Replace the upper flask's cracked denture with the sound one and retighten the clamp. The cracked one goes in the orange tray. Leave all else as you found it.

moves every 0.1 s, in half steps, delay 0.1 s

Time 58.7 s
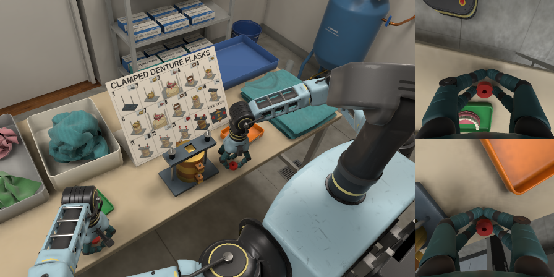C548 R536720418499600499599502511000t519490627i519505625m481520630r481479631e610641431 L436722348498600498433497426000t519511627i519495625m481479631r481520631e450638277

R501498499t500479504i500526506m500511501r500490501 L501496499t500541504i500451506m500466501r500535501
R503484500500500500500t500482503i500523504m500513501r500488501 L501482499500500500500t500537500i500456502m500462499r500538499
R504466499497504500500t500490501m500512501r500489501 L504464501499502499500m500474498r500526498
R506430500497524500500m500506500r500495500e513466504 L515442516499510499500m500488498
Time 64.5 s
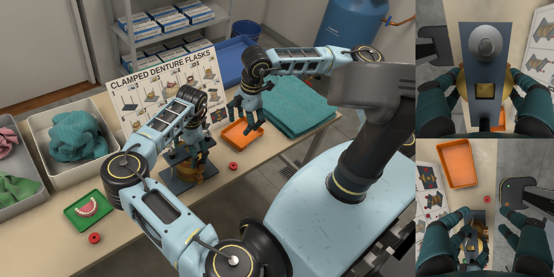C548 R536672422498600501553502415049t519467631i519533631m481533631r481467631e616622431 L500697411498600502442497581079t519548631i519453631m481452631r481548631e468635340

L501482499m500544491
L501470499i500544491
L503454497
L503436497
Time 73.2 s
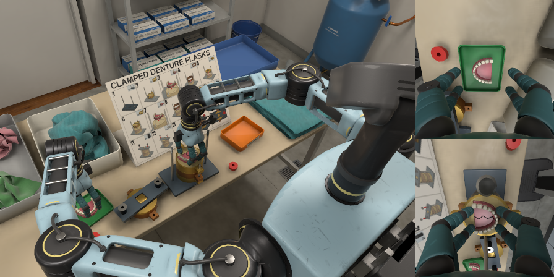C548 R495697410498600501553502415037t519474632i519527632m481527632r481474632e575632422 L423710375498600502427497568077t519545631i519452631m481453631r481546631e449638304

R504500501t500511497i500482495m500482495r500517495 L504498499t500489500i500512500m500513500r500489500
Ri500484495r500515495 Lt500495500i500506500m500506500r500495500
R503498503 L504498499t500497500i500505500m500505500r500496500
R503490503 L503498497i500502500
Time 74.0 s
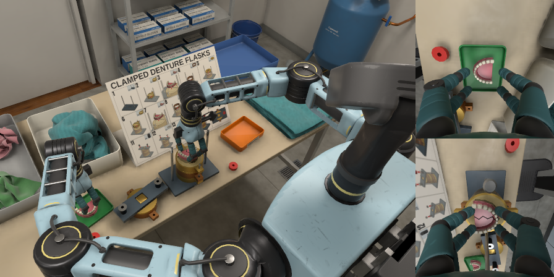C548 R495693411498600501553501415032t519476631i519524631m481525631r481476631e575631422 L423710375498600502427498568048t519531631i519467631m481468631r481531631e449638303

R513384510 Lr500502500
R532392525
R557412545
R580438562 L503498500
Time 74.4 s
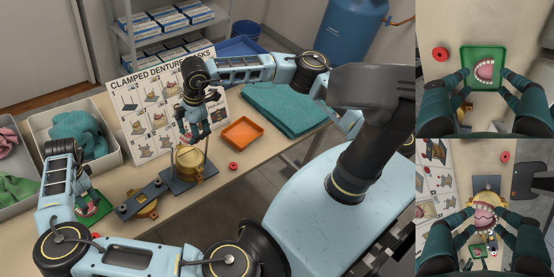C548 R497674413498600501553502415032t519476631i519524631m481525631r481476631e577623423 L423710374498600502427498568050t519533631i519467631m481467631r481533631e449638303

R594472576
R599502585
R600526589
R599540588
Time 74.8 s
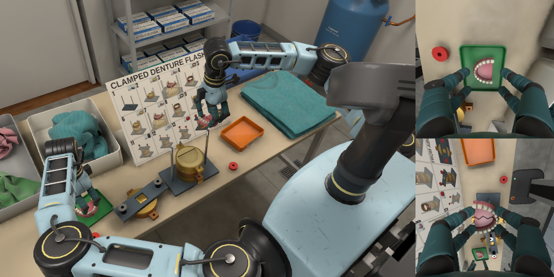C548 R512670426498600501553502415032t519476631i519524631m481525631r481476631e591621429 L423710374498600502427498568050t519533631i519467631m481467631r481533631e449638303

R596548585 L503498497
R594554579 L504500496
R591568576 L506504497499500501500
R587580572 L504508499
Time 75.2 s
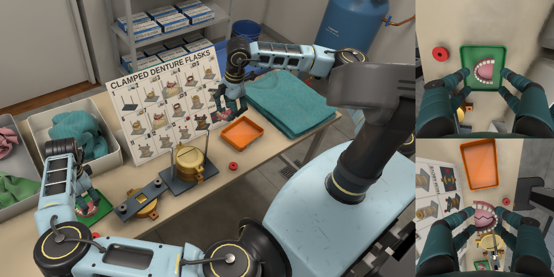C548 R528678441498600500553502415032t519476631i519524631m481525631r481476631e607625432 L423711374498600502427497568050t519533631i519467631m481467631r481533631e449638303

R581590566 L504512499
R573592558e544528496 L504518499
R559590546 L504530499500502500500
R541580533 L504538499
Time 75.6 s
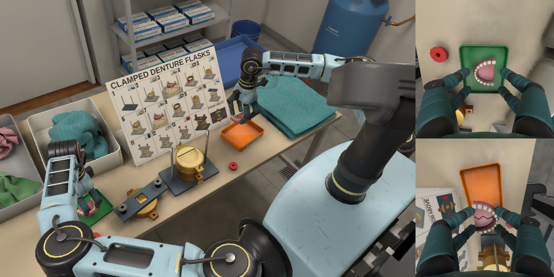C548 R541693452498600500553501415031t519476631i519524631m481525631r481476631e617631432 L424713374498600501427498568050t519533631i519467631m481467631r481533631e449639304

R524564519 L501538499
R511544506 L501532499501500501500
R504528501 L500522497
R500516497 L501512499
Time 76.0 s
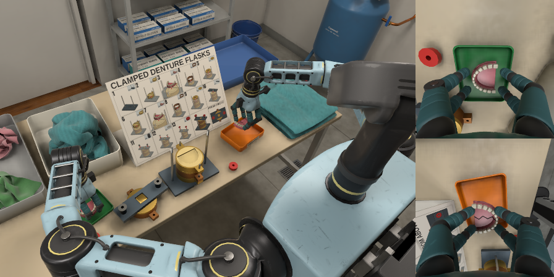C548 R544704456498600500553501415031t519476631i519524631m481525631r481476631e620634431 L424719374498600501428498569050t519533631i519467631m481467631r481533631e450642305

hold
hold
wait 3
L501500496
R500498497
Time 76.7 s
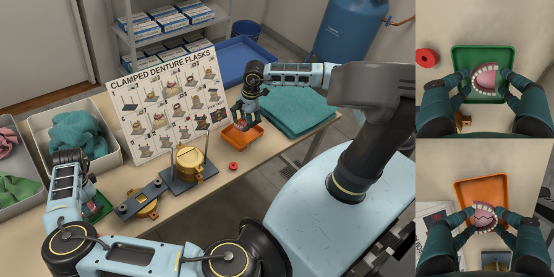C548 R544706456498600501553502415031t519476631i519524630m481525631r481476631e619635431 L424721374497600501428497569050t519533631i519467631m481467631r481533631e450642305

hold
L500498497
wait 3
R501514499 Lt500491500i500509500m500509500r500491500
R501530499 L500498500501500499500t500488500i500512500m500512500r500488500
R500546497 L500500500t500494500i500505500m500505500r500495500
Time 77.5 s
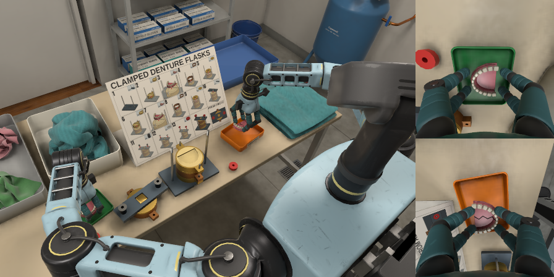C548 R544706456498600501553502415031t519476631i519524630m481525631r481476631e619635431 L424721374497600501428497569047t519532631i519469631m481468631r481532631e450642305

R500554497 L500500500t500497499i500506499m500506499r500494499
R500550497 Lt500494498i500512497m500513496r500488497
R501540499 Lt500491497i500517495m500518495r500484495
R501526499 L501496499499500501500
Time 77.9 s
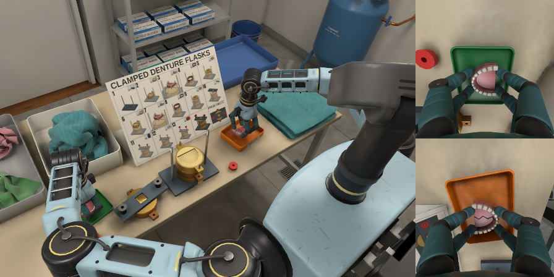C548 R544715456499600501553501415031t519476631i519524630m481525631r481476631e617638431 L424721374498600502428497569035t519525631i519474631m481473631r481526631e450642305

R501516499 L501492499i500515496
R503508497 L501474499
R503504497 L504452499
L518420505m500515496
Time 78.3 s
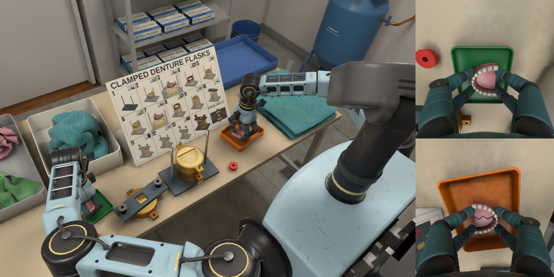C548 R544718456498600501553501415031t519476631i519524630m481525631r481476631e617640431 L423720374498600501428497569033t519525630i519475631m481475631r481525631e450642305

L535398513500502500500e493456496
L558388528500504500500
L579390538499506499500
L595396547499508499500
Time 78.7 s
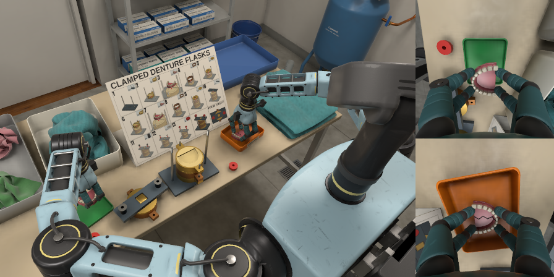C548 R544719455498600501553501415031t519476631i519524630m481525631r481476631e617640431 L428705377497600502428497569033t519525630i519476631m481475631r481525631e449635303

L603404548499508499500
L610412547499510499500
L615420547500510500500
L619430551500510500500
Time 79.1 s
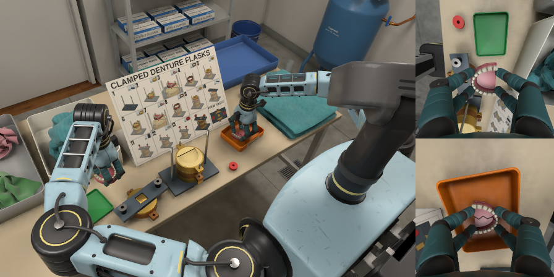C548 R544719455498600501553501415031t519476631i519524630m481525631r481476631e617640431 L444688385497600502431497573033t519525630i519476631m481475631r481525631e450630308

L624438553499510499500
Rt500508498i500486496m500483494 L625444557499510499500
L625448560499510499500
L625458563501510499500
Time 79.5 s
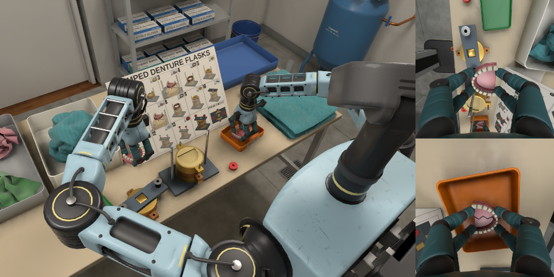C548 R544719455498600501553501415031t519476631i519524630m481525631r481476631e617640431 L464677394497600501436497577033t519525630i519476631m481475631r481525631e453626318

L625472563501508499500e554480584
L626494561501508499500
L624516556
L601550544501504499500
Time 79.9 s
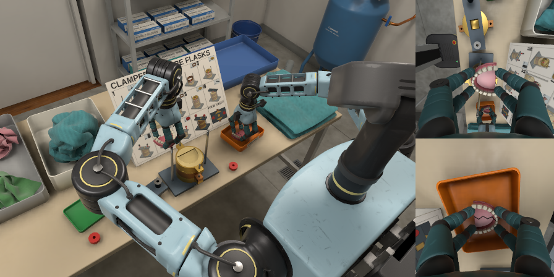C548 R544719455498600501553502415031t519476631i519523630m481525631r481476631e617640431 L485672405497600501440497580033t519525630i519476631m481475631r481525631e462622332

L573576529501504499500
L538588513
L514584503
L501568496
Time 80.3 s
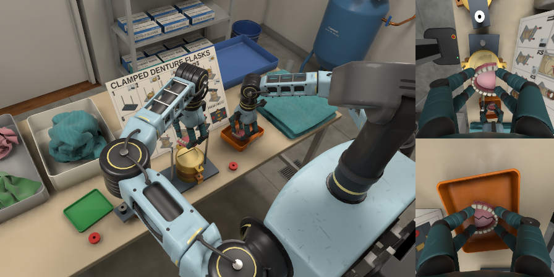C548 R544719456498600501553502415031t519476631i519523630m481525631r481476631e617640431 L500682412498600501442498581033t519525630i519476631m481475631r481525631e469626341

L500550494
L500534494
L500520494
L499510496
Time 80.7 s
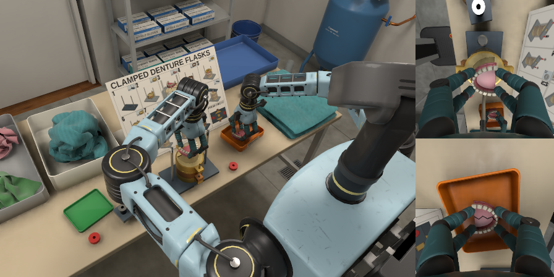C548 R544719456498600501553502415031t519476631i519523630m481525631r481476631e617640431 L500692412498600501442498581033t519525630i519476631m481475631r481525631e469631341

L499504496
hold
hold
hold
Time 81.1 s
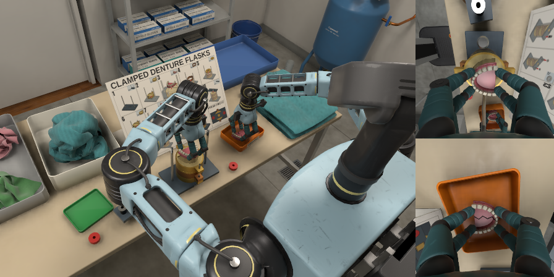C548 R544719456498600501553502415031t519476631i519523630m481525631r481476631e617640431 L500694411498600502442497581033t519525630i519476631m481475631r481525631e469632341

hold
hold
hold
L499500496
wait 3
L499502496
L497508494500502500500
L497520494
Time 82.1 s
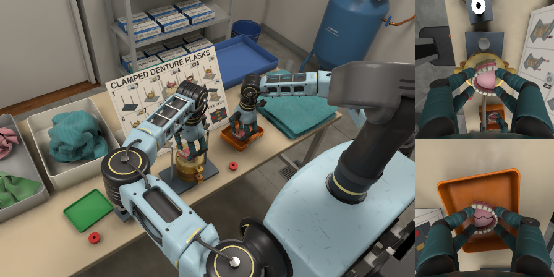C548 R544719456498600501553502415031t519476631i519523630m481525631r481476631e617640431 L500694411498600502442497581033t519525630i519476631m481475631r481525631e468632341

L499528496
L500528497
L500522497
hold
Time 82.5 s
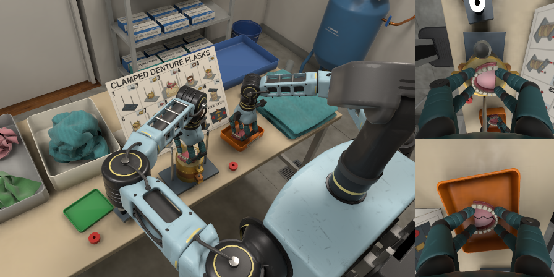C548 R544719456498600501553502415031t519476631i519523630m481525631r481476631e617640431 L500698411498600502443498582033t519525630i519476631m481475631r481525631e468634341

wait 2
Rt500504499i500493498m500492498r500507498 L499502499t500496499i500507498m500508498r500492498
Rt500501500i500501500m500501500r500501500 Lt500499500i500499500m500499500r500500501
R500500497501500499500t500498500i500502500m500502500r500498500 L500500497501500499500t500502500i500498500m500498500r500502500
R500496497t500496500i500504500m500504500r500496500 L500498497t500504500i500496500m500496500r500504500
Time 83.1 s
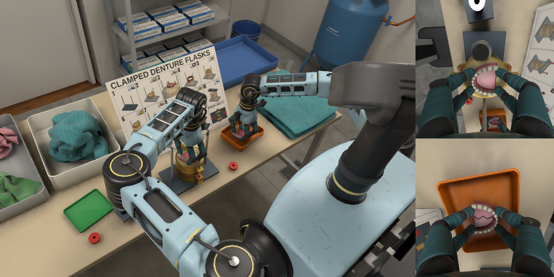C548 R544718456498600501553502415033t519475631i519525630m481526631r481475631e617640431 L500699411498600502443498582034t519525630i519475631m481473631r481526631e469634341

R500474497t500492500i500507500m500507500r500492500 L499482496t500511500i500488500m500490500r500511500
R502448493499498501500t500492500i500509500m500508500r500492500 L497458497500500503500t500523501i500473500m500476500r500525500
R496434473499482501500t500495500i500506500m500504500r500495500 L497424497t500528501i500468500m500471500r500529500
R488438450499462501500 L499402496i500478500m500478500r500522500
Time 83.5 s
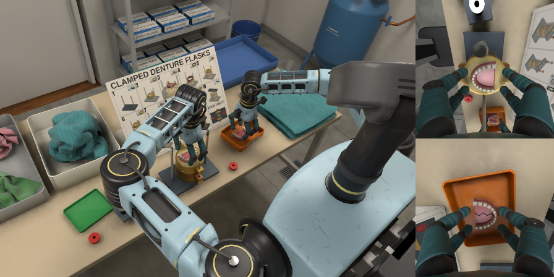C548 R544714455498600501554502416048t519467631i519532630m481533631r481468631e618639431 L499695411498600502443497582068t519542631i519458632m481458632r481542632e468633340

R476456423500430500500e497478503 L492408489500498500500
R466476405500402500500 L478434477
R462500395499382499500 L454472458499494499500
R462514392499378499500 L434506441499492499500
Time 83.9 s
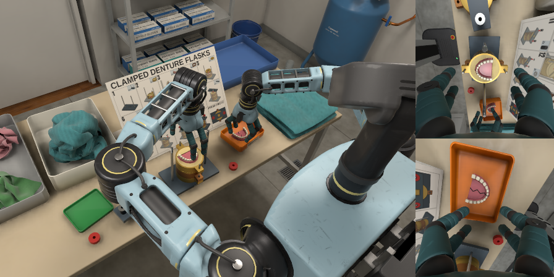C548 R541707441498600501584502445050t519467631i519533630m481533631r481467631e619635431 L497681409498600502442497581099t519558631i519442631m481442631r481558631e467627339

R468520398499392499500 L423532430500488500500
R473520406500414500500 L421548424500486500500
R480514428500444500500 L421556421499484501500
R487508449 L421560421497484500500
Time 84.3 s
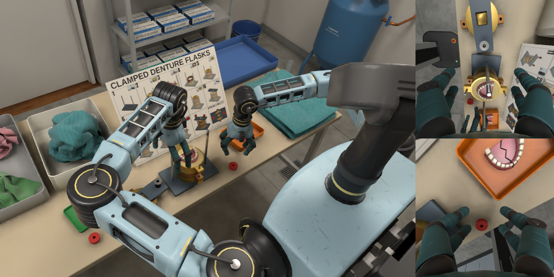C548 R538710423499600499600501503051t519467631i519533630m481533631r481467631e614636431 L485687398498600502436497577099t519558631i519442631m481442631r481558631e458628327

R492504472499488501500 L421564424497486500500
L422566428500488500500e471518422
R500500494 L432558438500490500500
L444548451
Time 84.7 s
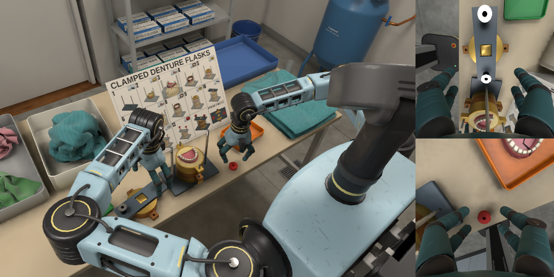C548 R537711418498600499599502512051t519467631i519533630m481533631r481467631e612637431 L471698385498600502430497572099t519558631i519442631m481442631r481558631e451633313

L462534467
L476522478499498501500
L489510489
hold
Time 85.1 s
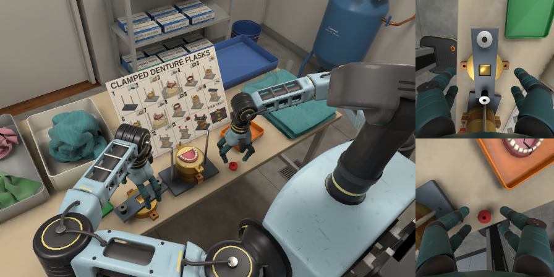C548 R537711418498600499599502512051t519467631i519533630m481533631r481467631e612637431 L464703380498600502429497570099t519558631i519442631m481442631r481558631e449634305

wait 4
L503498500
hold
L503498500
hold
hold
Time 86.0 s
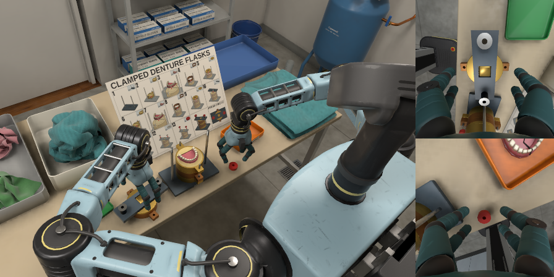C548 R537711418498600499599502512051t519467631i519533630m481533631r481467631e612637431 L464704380497600501428497570099t519558631i519442631m481442631r481558631e449634305

Rt500502500i500497500m500497500r500503500 L500516497
R501500499501500499500t500506499i500492499m500491499r500509499 L500536497
Rt500502500i500497500m500497500r500503500 L500560497
R499500499503500500500t500506500i500491500m500491499r500509499 L500572500
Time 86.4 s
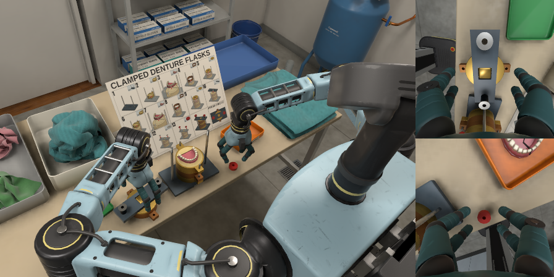C548 R537711418499600499599502512043t519470630i519529630m481529630r481471631e611637431 L464707380497600501428497570099t519558631i519442631m481442631r481558631e449635305

Rt500498501i500502501m500503501r500497501 L500566500
R500498500500500500500i500503501 L501550499
L503532497
Rt500499500r500497500 L503520497
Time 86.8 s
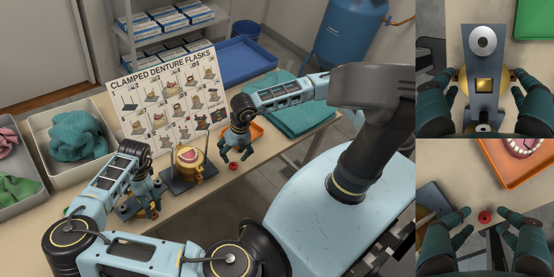C548 R536711418499600500599501512044t519469631i519529631m481529631r481471631e611637431 L464718380498600501429498570099t519558631i519442631m481442631r481558631e450640307

R501500499
L501504499
hold
hold
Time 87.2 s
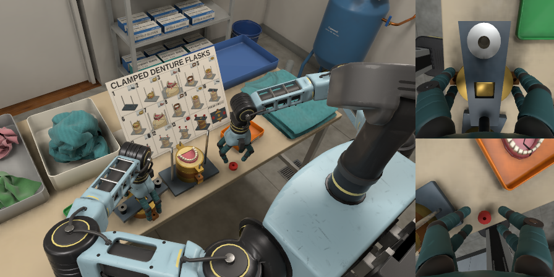C548 R536711418499600499599501512045t519469631i519531631m481531631r481469631e611637431 L464720380497600501428497570099t519558631i519442631m481442631r481558631e450641307

hold
L501498499501498499500t500489500i500511500m500511500r500489500
hold
Lt500489500i500511500m500511500r500489500
L500498497501500499500i500510500m500510500r500490500
Lt500491501i500514501m500513501r500487501
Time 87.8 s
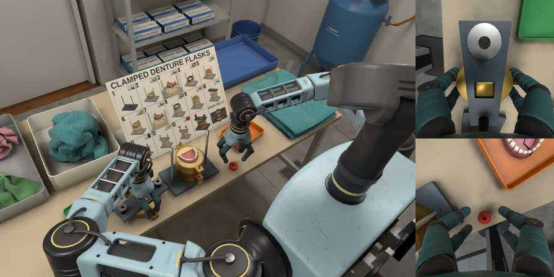C548 R536711418499600499599501512045t519469631i519531631m481531631r481469631e611637431 L464720380498600502428497569082t519548631i519450631m481450631r481549631e450641307

L501498499500500500500t500480499i500531498m500530498r500470498
L500494497499500501500t500470496i500545492m500544492r500457492
L500490497r500457492
L501480496
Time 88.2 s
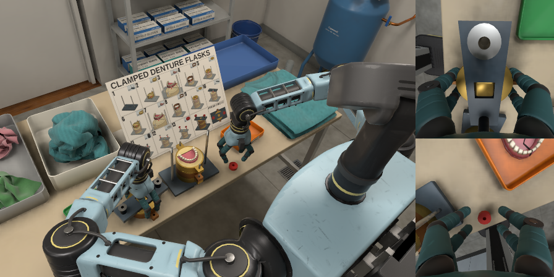C548 R536711418499600499599501512045t519469631i519531631m481531631r481469631e611637431 L464720380498600502428497569079t519547631i519452632m481452632r481547632e450641307

L503464497
L504436501
L507410504501502501500
R504498499499500501500 L508380509
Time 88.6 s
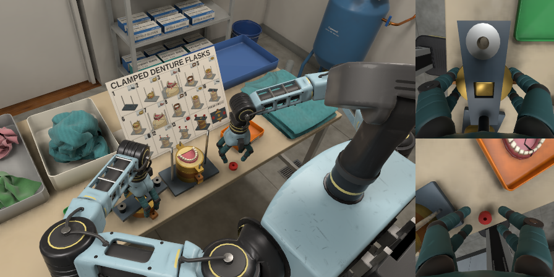C548 R536711418499600499599501512045t519469631i519531631m481531631r481469631e611637431 L464716380498600501428498569078t520546631i519452632m481452632r481546632e450640306

L511366511499504501500
L515358513500506500500e500448514
L521358510500506500500e503446514
L528360515500508500500e507448527
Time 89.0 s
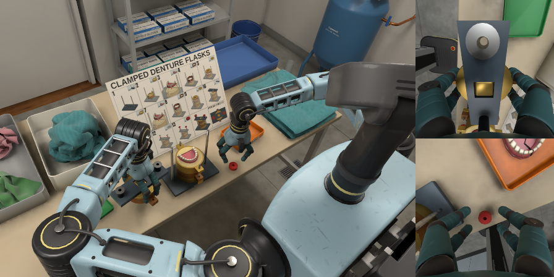C548 R536711418499600499599502512045t519469631i519531631m481531631r481469631e611637431 L465697381497600502429497571078t520546631i519452631m481452632r481546632e449633306

L534362520500508500500e511448534
L539368529499508499500e516450546
L546372533499508499500e522450554
L555378542500508500500e530448566
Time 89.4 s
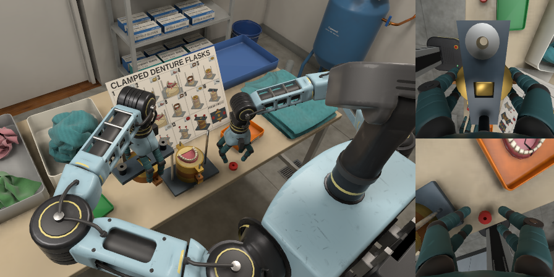C548 R536711418499600499599502512045t519469631i519531631m481531631r481469631e611637431 L470675385498600502432497574078t520546631i519452631m481452632r481546632e450624310

L563384550500508500500e537452570
L570396558500508500500e548452581
L577410562500508500500e555454580
R503498497 L581440563501508501500e558466577
